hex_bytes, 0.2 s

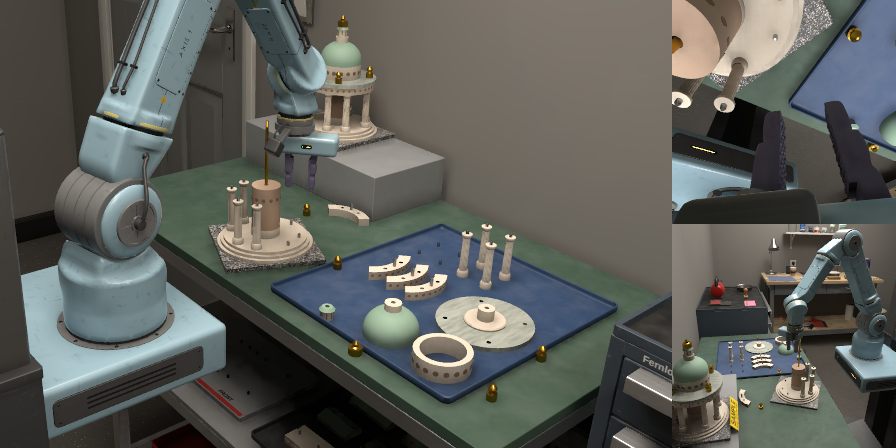R -50 561 1409, -1 100 -5, 99 1 -12, 28. Camera 729, 2 42 91, 100 -5 0

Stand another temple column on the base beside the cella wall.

830ABC82F8127B187C9D0
